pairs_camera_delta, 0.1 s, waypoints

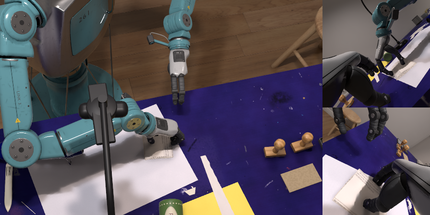R 5 97 1432, -6 50 86, 99 -7 11, 47, tips 15 15 124, 21 77 126, 4 77 125. L 44 -37 1455, -1 90 44, -10 -44 89, 59, tips 15 -10 124, 21 -84 125, 4 -84 125. Camera 2065, 7 -48 -88

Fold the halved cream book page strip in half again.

R: position x=+1 y=+2 z=+2 rotation rx=-0.1 ry=-0.2 rz=+0.1 grip=-18 thumb thumb_x=+0 thumb_y=+4 thumb_z=+0 index index_x=+0 index_y=-4 index_z=+0 middle middle_x=+0 middle_y=-4 middle_z=+0 | L: position x=-1 y=+0 z=+0 rotation rx=+0.2 ry=+0.2 rz=-0.1 grip=+1 thumb thumb_x=+0 thumb_y=+0 thumb_z=+0 index index_x=+0 index_y=+0 index_z=+0 middle middle_x=+0 middle_y=+0 middle_z=+0
